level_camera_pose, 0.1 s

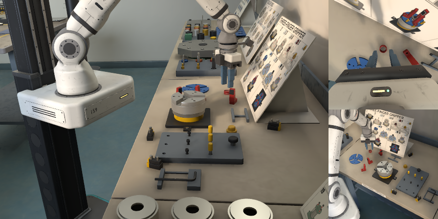R 218 423 1232, -1 100 0, 39 0 -92, 34. Base. Camera 468, -2 39 92, 100 5 0
R555606558499600500539500408034 B500500500

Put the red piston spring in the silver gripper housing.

R555608558500600500539500408034
